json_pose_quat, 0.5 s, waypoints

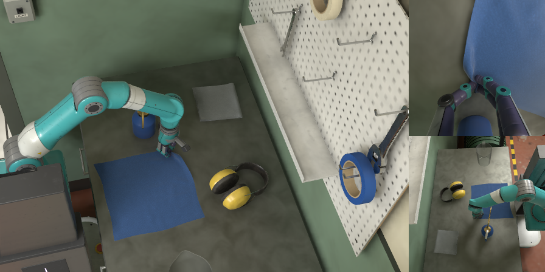R 79 -434 15, -2 4 -100, -53 85 4, 0, tips 0 -7 122, 10 3 124, -10 4 123. Camera -935 -190 1629, 53 -19 -82, -26 -96 6
{"arm": {"position": [0.079, -0.434, 0.015], "rotation": [0.006, 0.274, -0.961, -0.021], "gripper": 0.000, "thumb": [0.000, -0.007, 0.122], "index": [0.010, 0.003, 0.124], "middle": [-0.010, 0.004, 0.123]}}

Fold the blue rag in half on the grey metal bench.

{"arm": {"position": [0.050, -0.403, 0.035], "rotation": [-0.100, 0.295, -0.950, -0.030], "thumb": [0.000, 0.011, 0.113], "index": [0.010, -0.012, 0.116], "middle": [-0.010, -0.010, 0.117]}}
